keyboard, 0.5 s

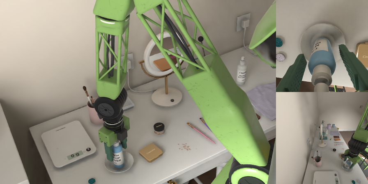R -157 949 936, -4 100 3, 62 0 78, 64. Base. Camera 1019, -5 59 81, 100 9 0

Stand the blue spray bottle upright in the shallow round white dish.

> r57
